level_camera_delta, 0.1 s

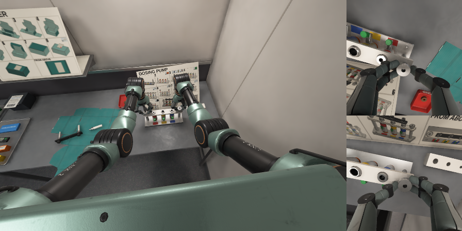R 42 687 498, 0 100 0, 92 0 39, 21, tips 0 -20 145, 12 18 146, -12 19 146. L -181 687 469, 0 100 0, -92 0 -38, 21, tips 0 19 145, 12 -19 146, -12 -18 146. Base. Head -7 57. Camera 806, 0 84 54, 100 0 0

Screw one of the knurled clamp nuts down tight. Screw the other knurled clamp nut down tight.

R501499499500519500485t500509497i500493497m500493498 L500500499500519500485t500488495i500509498m500508498 B500500500
